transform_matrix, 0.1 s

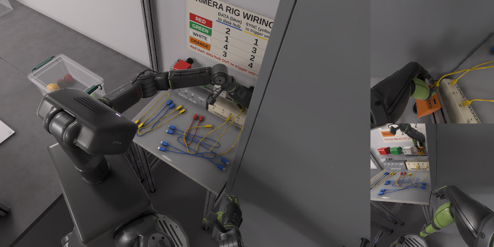R 311 -146 135, -14 61 -78, 98 22 0, 96, tips 15 -12 123, 21 106 124, 4 106 125, -13 107 122, -28 104 102. L 654 135 181, 33 14 -93, -40 92 0, 0, tips 16 -37 124, 16 -58 125, 7 -45 63, -10 -43 56, -22 -42 51. Base. Camera 61 -356 1085, 30 50 -81, 85 -53 -1
right matrix: -0.166 0.976 -0.139 0.311 0.760 0.217 0.612 -0.146 0.628 -0.004 -0.778 0.135; gripper: 0.096; thumb: 0.015 -0.012 0.123; index: 0.021 0.106 0.124; middle: 0.004 0.106 0.125; ring: -0.013 0.107 0.122; little: -0.028 0.104 0.102
left matrix: -0.856 -0.395 0.332 0.654 -0.370 0.919 0.138 0.135 -0.360 -0.005 -0.933 0.181; gripper: 0.000; thumb: 0.016 -0.037 0.124; index: 0.016 -0.058 0.125; middle: 0.007 -0.045 0.063; ring: -0.010 -0.043 0.056; little: -0.022 -0.042 0.051
base: 0.000 0.000 0.000

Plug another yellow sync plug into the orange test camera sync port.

right matrix: -0.165 0.976 -0.140 0.312 0.761 0.217 0.612 -0.145 0.628 -0.005 -0.779 0.135
left matrix: -0.867 -0.346 0.357 0.659 -0.322 0.938 0.129 0.140 -0.380 -0.003 -0.925 0.179; thumb: 0.021 -0.065 0.111; index: 0.021 -0.031 0.112; ring: -0.010 -0.044 0.056
